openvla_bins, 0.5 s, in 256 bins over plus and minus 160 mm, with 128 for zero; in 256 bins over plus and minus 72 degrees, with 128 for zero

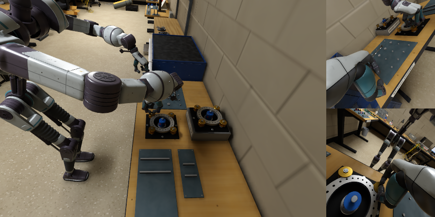R -71 25 1016, -7 75 65, -100 -8 -2, 0, tips 24 44 133, 27 71 136, 9 55 87. L -170 -275 1264, -8 75 66, -93 -30 23, 9, tips 24 -37 133, 27 -79 135, 8 -54 93. Base. Camera 1554, 8 -74 -66

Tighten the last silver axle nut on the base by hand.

132 128 129 120 206 197 0 128 131 127 128 126 126 128 128 124 128 128 128 128 128 128 19 128 128 128 128 128 128 128 128 128 128 128 128
